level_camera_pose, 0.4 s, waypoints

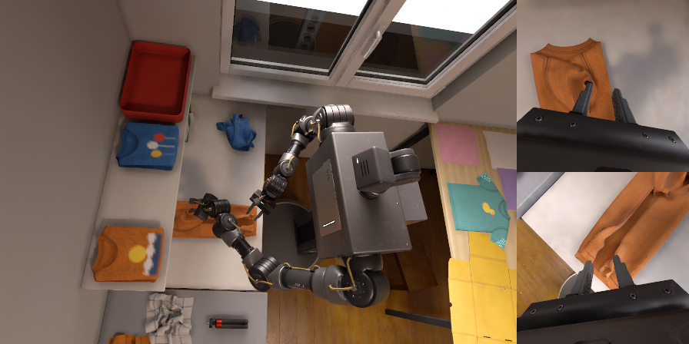R 169 1361 271, -40 79 -47, -76 0 64, 36. L -91 1351 306, -49 84 24, 44 0 90, 36. Base. Camera 1434, 13 93 33, 99 -14 0
R542840318460579453424500564036 L477838326451584524544500590036 B500500500

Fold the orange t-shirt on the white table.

R544839327458584465437500578036 L504837299458586528554500584036
